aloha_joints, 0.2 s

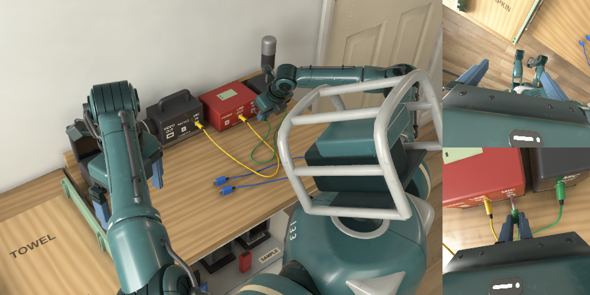R joints 117 74 -124 98 78 -63 44, 514 -457 38, 41 -13 -90, -29 -96 1, 13. L joints -11 144 46 93 146 -104 38, 347 231 360, 0 0 -100, 0 -100 0, 110. Torso joints 254. Base. Camera -124 591 988, 46 -59 -66, -80 -60 -1
[-0.198, 2.511, 0.795, 1.616, 2.545, -1.811, 0.671, 1.00, 2.050, 1.288, -2.160, 1.716, 1.369, -1.098, 0.766, 0.12, 0.254, 0.000, 0.000, 0.000]

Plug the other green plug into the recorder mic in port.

[-0.198, 2.511, 0.795, 1.616, 2.545, -1.811, 0.670, 1.00, 2.047, 1.282, -2.159, 1.709, 1.371, -1.096, 0.764, 0.00, 0.254, 0.000, 0.000, 0.000]
